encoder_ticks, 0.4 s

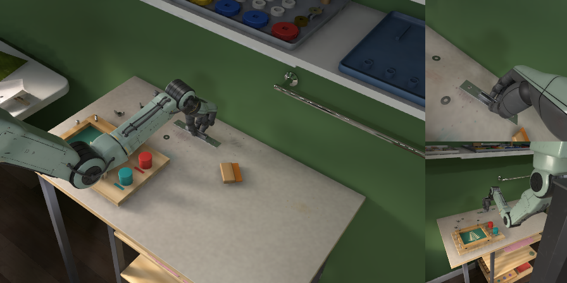R joints -5 31 75 6 -71 -9, 770 99 75, -1 0 -100, 97 24 -1, 9, tips 21 42 149, 30 70 150, 8 70 149, -13 52 67. Torso joints 780. Base. Camera 19 -813 1148, 48 54 -69, 77 -63 5
1992,2402,2905,2117,1245,1943,9,21,42,149,30,70,150,8,70,149,-13,52,67,780,0,0,2048

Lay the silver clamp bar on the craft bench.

2050,2507,2660,2162,1382,1859,0,23,60,143,29,59,146,8,62,146,-13,52,67,780,0,0,2048
